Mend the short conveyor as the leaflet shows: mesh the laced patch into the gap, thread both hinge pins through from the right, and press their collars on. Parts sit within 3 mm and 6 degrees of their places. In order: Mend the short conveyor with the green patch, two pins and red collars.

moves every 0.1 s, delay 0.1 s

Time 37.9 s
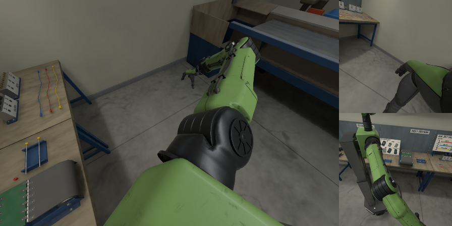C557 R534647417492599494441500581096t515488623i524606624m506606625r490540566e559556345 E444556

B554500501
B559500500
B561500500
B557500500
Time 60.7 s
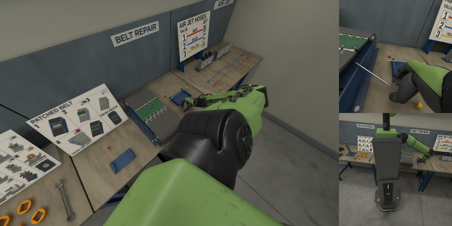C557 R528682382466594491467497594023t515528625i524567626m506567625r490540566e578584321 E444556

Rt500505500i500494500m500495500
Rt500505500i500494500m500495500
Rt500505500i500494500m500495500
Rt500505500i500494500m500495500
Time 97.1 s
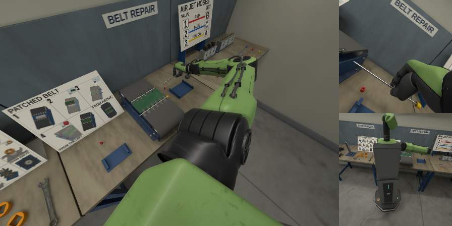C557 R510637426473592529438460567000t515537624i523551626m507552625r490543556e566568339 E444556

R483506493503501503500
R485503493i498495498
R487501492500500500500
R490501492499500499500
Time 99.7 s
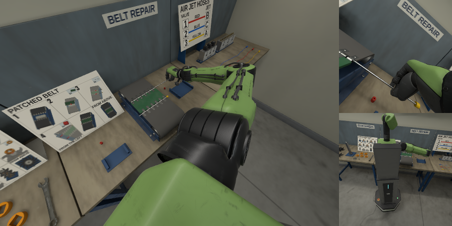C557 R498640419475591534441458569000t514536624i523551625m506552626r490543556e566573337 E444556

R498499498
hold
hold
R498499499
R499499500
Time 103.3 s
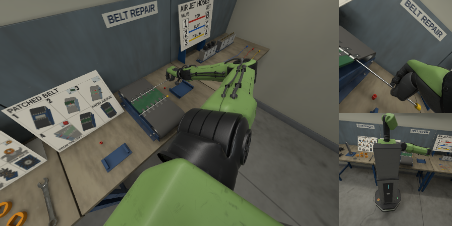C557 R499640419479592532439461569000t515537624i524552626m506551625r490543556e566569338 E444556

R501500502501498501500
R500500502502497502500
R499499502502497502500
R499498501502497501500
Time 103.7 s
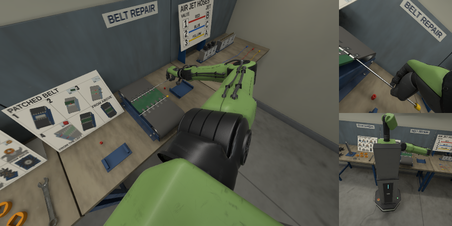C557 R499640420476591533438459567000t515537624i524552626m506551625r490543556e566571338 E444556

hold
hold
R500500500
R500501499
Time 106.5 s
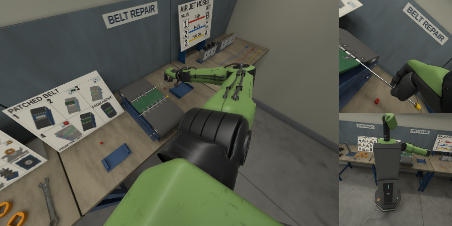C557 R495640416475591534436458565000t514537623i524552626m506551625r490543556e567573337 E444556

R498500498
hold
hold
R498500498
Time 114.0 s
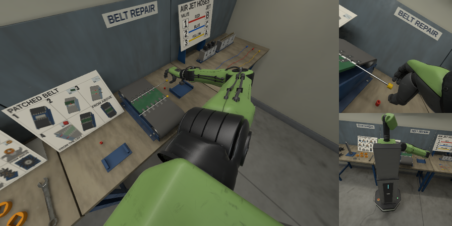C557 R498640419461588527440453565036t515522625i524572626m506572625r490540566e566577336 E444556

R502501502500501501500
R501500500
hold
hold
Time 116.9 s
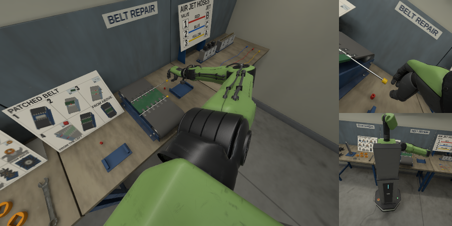C557 R502641421469590529438457566013t515533625i524560626m506562626r490540566e567573337 E444556

Rt500506500i500493500m500494500
Rt500506499i500494499m500494499
Rt500506499m500494499
R498500499i500497499m500499499
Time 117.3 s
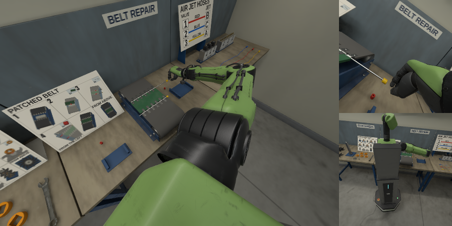C557 R502641421469590529438457566000t515540624i524552626m506554625r490540566e567573337 E444556

R496500497499500500500t501507498i499496499m500498499r500500498
R494500496t501512496i498493498m499496498r500500497
R494500495499499501500t502514494i498492497m499494497r500500497
R495500495t502513495r500500497
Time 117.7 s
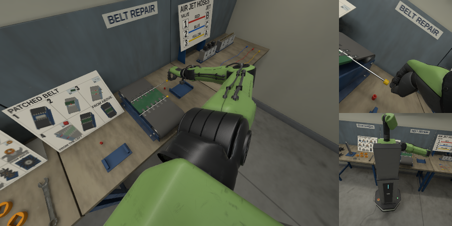C557 R501641420468591529438458566000t515543624i524550626m506552624r490540564e567573337 E444556

R495500496499499501500r500500497
R494500495r500500497
R493500494498499501500r500500497
R493500493r500501497
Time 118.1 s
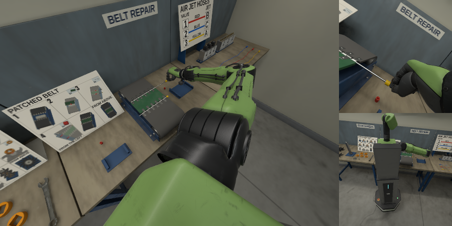C557 R498641418467590527438458566000t515544623i524549625m506552624r490540560e567573337 E444556

R492500492498499501500
R492499492498499501500r500501498
R492499493498499501500r500501499
R492500493499499501500r500501499
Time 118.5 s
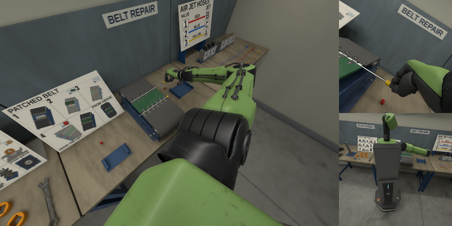C557 R495641414465591524438459567000t515544623i524549625m506552624r490542557e567572337 E444556

R493501493499499502500r500501499
R494500494
R494500495499500501500
hold
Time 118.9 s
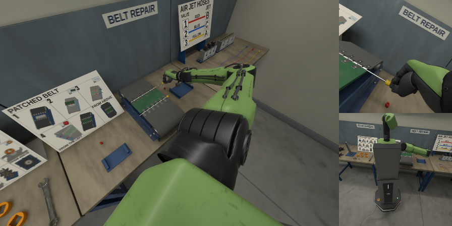C557 R491641411463590522438458567000t515544623i524549625m506552624r490543556e567573337 E444556

R499500498
hold
hold
R498499499500499501500
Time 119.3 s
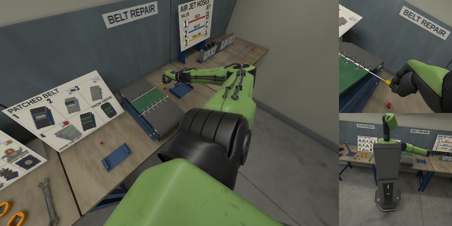C557 R491641411463590521438459567000t515544623i524549625m506552624r490543556e567573337 E444556

R497498499
R496499497499499502500
R494499495
R493499494499499501500
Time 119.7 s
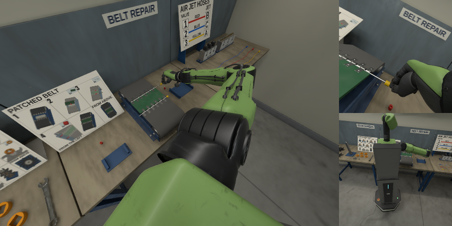C557 R489641409460589520438458566000t515544623i524549625m506552624r490543556e567574337 E444556

R492499493499499501500
R492499493499499502500
R492499493
R493499494499499502500
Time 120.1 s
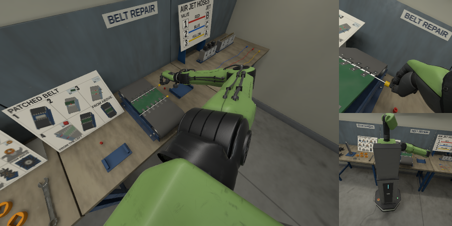C557 R486640407458589519438457566000t515544623i524549625m506552624r490543556e567574336 E444556

R494499495
R494500495500499502500
R494500494500499502500
R495501495
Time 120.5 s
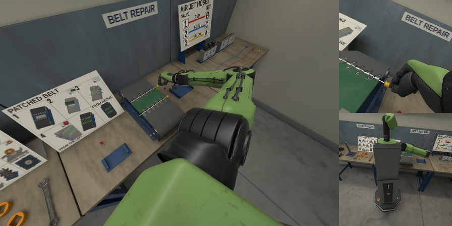C557 R483640404456588518439456566000t515544623i524549625m506552624r490543556e567576336 E444556

R496501496500500501500
hold
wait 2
R499499499
R497499497
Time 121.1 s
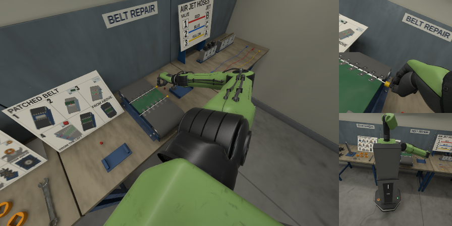C557 R482640403454587517439455566000t515544623i524549625m506552624r490543556e567577335 E444556

R497500497
R497500497
hold
R498499499
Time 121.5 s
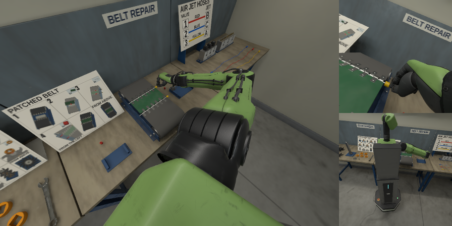C557 R481640402454587517439455566000t515544623i524549625m506552624r490543556e567577335 E444556

R499500499
hold
hold
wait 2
R504498504500500497500i498494497m500496498
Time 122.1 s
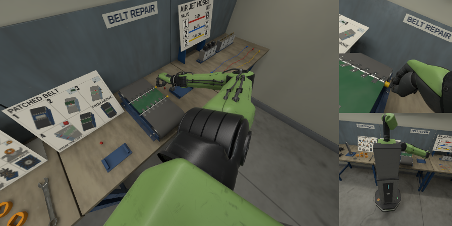C557 R480640402454587517439455566000t515544623i524549625m506552624r490543556e567578335 E444556

R509496508500502494500t501504498i499500499m500501499r500499502
R510497511501505494500t501489500i501512501m501512501r500498506
R508499510502507495500t500479501i501519501m500516501r500499507
R505503507502510498500t500479501i500517500m500516501r500500507
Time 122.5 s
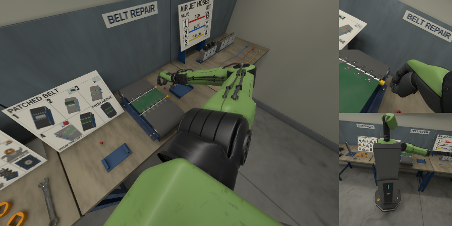C557 R484639406462590520439459568003t515540623i525556625m506559624r490541560e567572337 E444556

R502505505501512500500t500487501i499511500r500499505
R501506504501513501500
R501506505501513501500i499502500
R501506505501513501500
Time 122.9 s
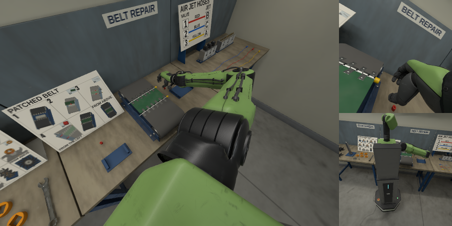C557 R486641408466590527450458576033t515523624i524571626m506571625r490540566e567577335 E444556

R502505505500513501500
R502505506500513500500
R502504507500513500500
R501504506500513500500
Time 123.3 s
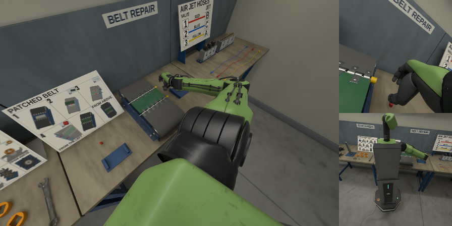C557 R487644411472589535469457585034t515522625i524571626m506571625r490540566e564589331 E444556

R500505506499512500500
R499505506499512499500
R499504507498512499500
R500503507497512499500
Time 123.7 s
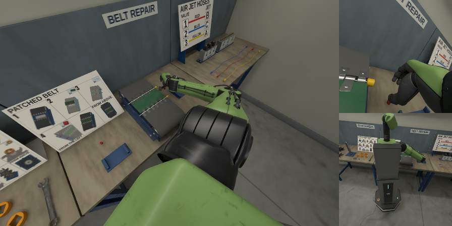C557 R488646414479590537485459590034t515522625i524571626m506571625r490540566e559598329 E444556

R501503507497512499500
R500503507496512499500
R500503507496512499500
R500502507495512499500
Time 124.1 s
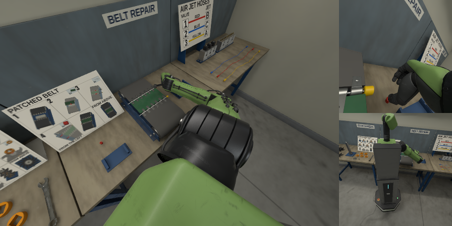C557 R488648416486592536499463593034t515522625i524571626m506571625r490540566e552603329 E444556

R501502506495511498500
R500502505494511499500
R501503505494511499500
R501503505493511499500
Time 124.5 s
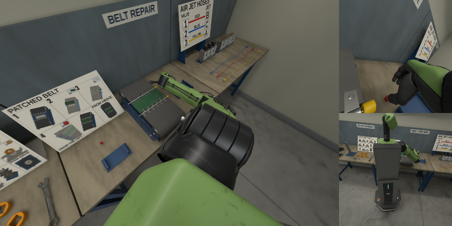C557 R488649418493595530515471595034t515522625i524571626m506571625r490540566e543607330 E444556

R501502505493510499500
R501501505493510499500
R501501505493510500500
R501501505493510500500
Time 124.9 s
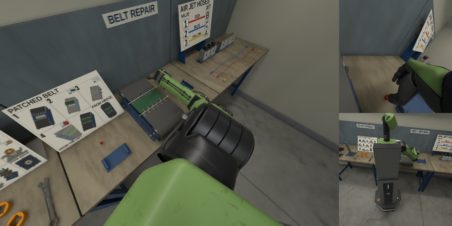C557 R489651420498598521530481594034t515522625i524571626m506571625r490540566e533608332 E444556

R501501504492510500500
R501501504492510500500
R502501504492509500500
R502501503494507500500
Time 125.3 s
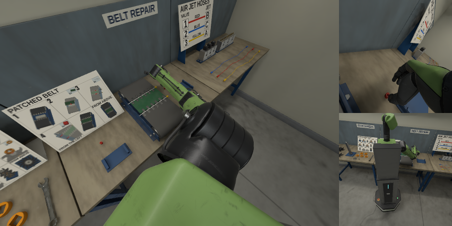C557 R489652422500600507545493589034t515522625i524571626m506571625r490540566e521605336 E444556

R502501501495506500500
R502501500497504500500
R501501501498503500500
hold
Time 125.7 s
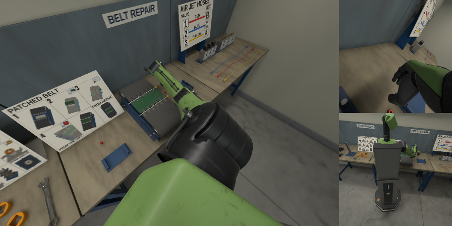C557 R490652422500600501551499586034t515522625i524571626m506571625r490540566e518604338 E444556

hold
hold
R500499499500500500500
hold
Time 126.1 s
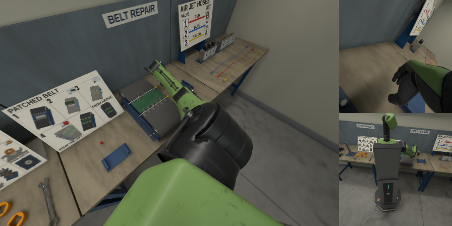C557 R490652422500600500553500585034t515522625i524571626m506571625r490540566e517603338 E444556

R501500499501499500500
R501500498503497499500
R503499496505494498500
R505499494508492498500
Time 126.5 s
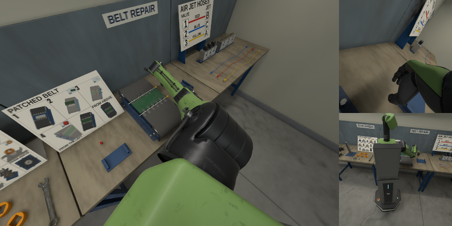C557 R490652422500600502551498586034t515522625i524571626m506571625r490540566e519604337 E444556

R505499493509491498500
R505499493509490499500
R505498492509489499500
R505499490508489499500
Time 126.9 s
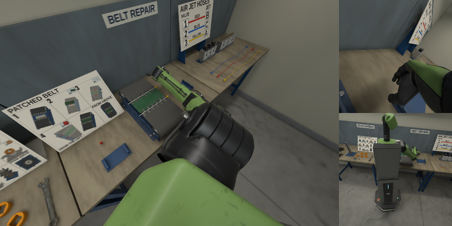C557 R492652420502599515539486591034t515522625i524571626m506571625r490540566e530608333 E444556

R505499488508489499500
R505499488507488500500
R505499488507488500500
R505499488506488500500
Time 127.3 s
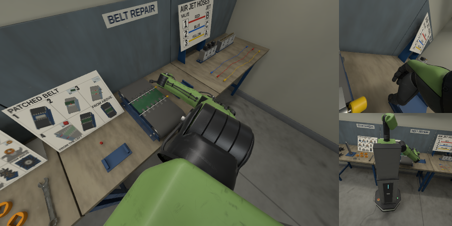C557 R495651415499596528520473594034t515522625i524571626m506571625r490540566e549606329 E444556

R504499488505487501500
R504498489504487501500
R505498488503487501500
R506498487502486500500
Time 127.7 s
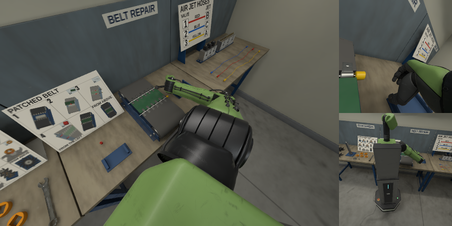C557 R497649411493594535502466594034t515522625i524571626m506571625r490540566e561596329 E444556

R506498487500486500500
R505498488499486500500
R504498489497486499500
R502498491496487498500
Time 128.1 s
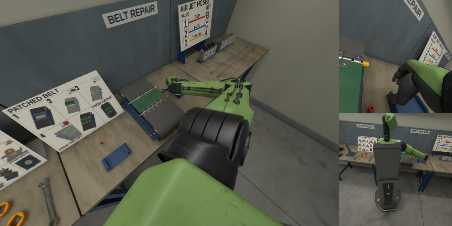C557 R499648406486593533485465592034t515522625i523571626m506571625r490540566e568583332 E444556

R500498492495488497500
R499499492494489496500
R497499493494490495500
R495500495493490494500
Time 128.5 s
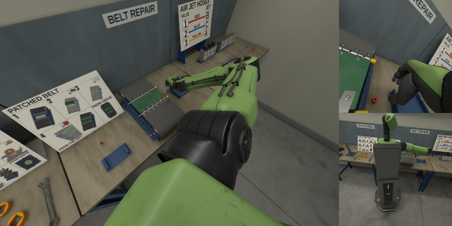C557 R499648402485596522465474590034t515522625i524571626m506571625r490540566e564561341 E444556

R493501497493490494500
R491503497493490493500
R491504498493492494500
R492503499494494495500
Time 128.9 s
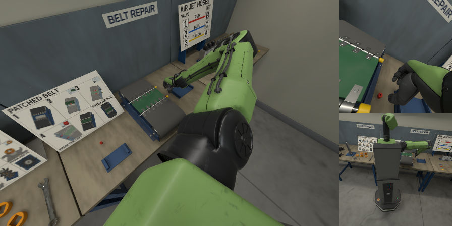C557 R496649400491599512451485586034t515522625i524571626m506571625r490540566e555550347 E444556

R494503499496495496500
R496502499497496497500
R497501500
hold
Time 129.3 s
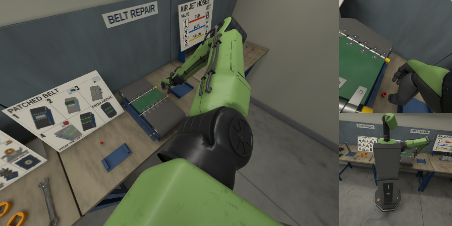C557 R494650399496600504444494583034t515522625i524571626m506571625r490540566e545544351 E444556

hold
hold
R500502500e499502500
R500508500e499509500
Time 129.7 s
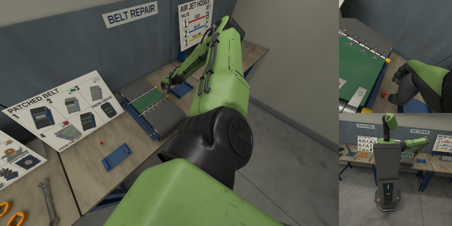C557 R494650399497600504444495583034t515522625i524571626m506571625r490540566e544544351 E444556

R500517500e498516500
R499524500e496520501
R499526500e494521502
R499524501e497521501
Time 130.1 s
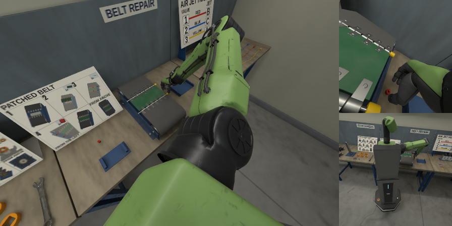C557 R494650399498600504444496583034t515522625i524571626m506571625r490540566e543544351 E444556

R500519500e503522499
R500511500
hold
R500500499500500499500
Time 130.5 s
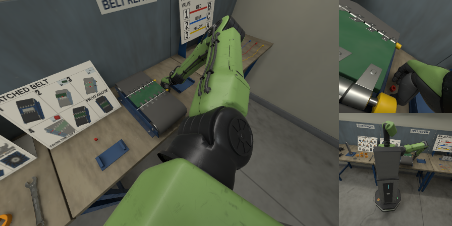C557 R493649400497600504444495582035t515521625i524571626m506571625r490540566e543544351 E444556

Rt500501500
hold
R501500500t500502500i500499500
R501500499t500506500i500495500m500496501
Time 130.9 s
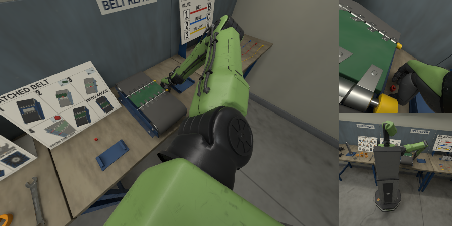C557 R493650399498600504444495583034t515522625i523571626m506571625r490540566e543544351 E444556

R500500499t500505500
R499500499500499500500t500502500i500499500m501500500
R499500499t501507499i500497500m500498499r500500499
R499500499t500502500i500499500r499500500
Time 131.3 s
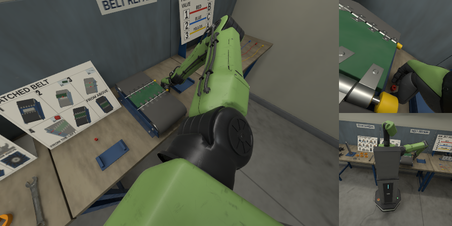C557 R493650399498600504443495582027t515526625i524567626m506569625r490540566e543544351 E444556

Rm500498500r500500501
Rt500499500r500500501
hold
Rt500501500i500499500m500499500
Rt500504500i500494500m500495500
hold
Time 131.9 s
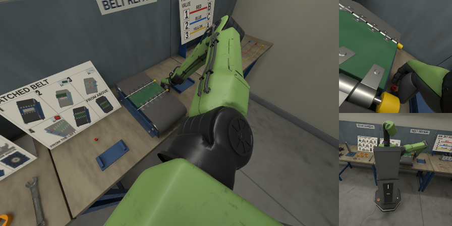C557 R493650399497600504443495582022t515529624i524566626m506566625r490540566e543544351 E444556

Rt500505500i500494500m500495500
Rt500504500i500494500m500495500
Rt500504500i500494500m500495500
Rt500504500i500493500m500495500
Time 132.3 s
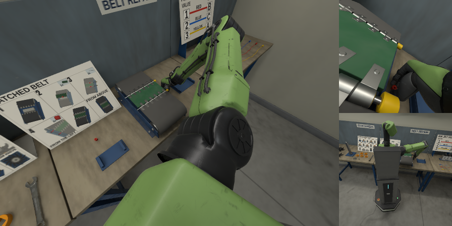C557 R493650399497600504443495582009t515534625i524557626m506559626r490540566e543544351 E444556

Rt500502499i500498499m500499499
Rt501506498i499497498m500498498r500500499
Rt501511496i499496497m500496497r500500497
Rt501512496i499495498
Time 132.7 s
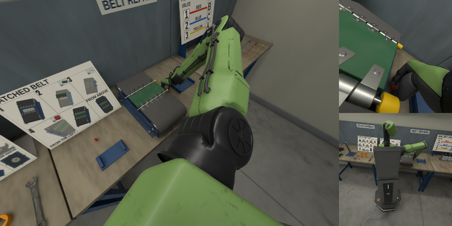C557 R493650399497600504443495582007t515535624i524556625m507558625r490540565e543544351 E444556

Rr500500497
Rt502517494i498491497m499492497r500500497
Rt502523491i497488495m499488495r500500497
Rr500500497
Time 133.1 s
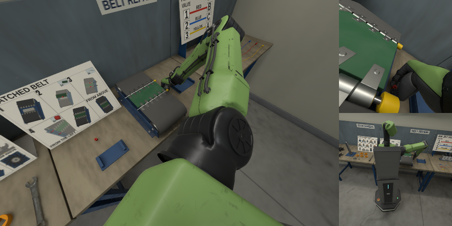C557 R493650399497600504443495582004t516537624i524554625m506558625r490540562e543544351 E444556

Rt501515495i498493498m499491496r500501497
Ri498494498r500501497
hold
Ri498493497r500501498
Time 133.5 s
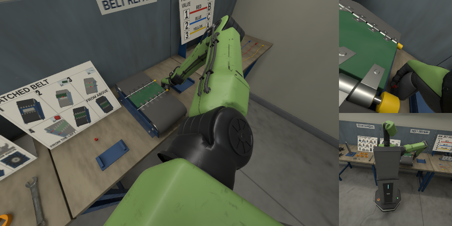C557 R493650399497600504443495582003t516538624i524554625m506558625r490541558e543544351 E444556

R500498500
R500491500e502493499
R500483499r500501499e502485499
R500476499e504480499
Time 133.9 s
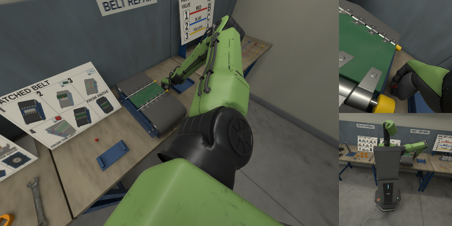C557 R493650399497600504443495582003t516537624i524554625m506558625r490542556e544545351 E444556

R500472499e507479498
R500472499e506480498
R501474499t500514495e503479499
R501475499e502479500
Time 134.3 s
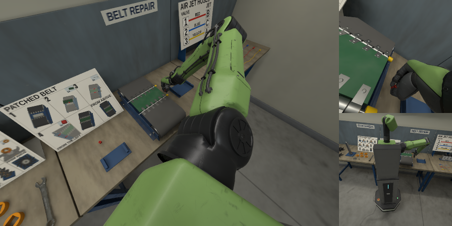C557 R493649399496600505443494582003t516537624i524554625m506558625r490543556e545544351 E444556

R501476499e500478500
R501480499e495477501
R501488499
hold
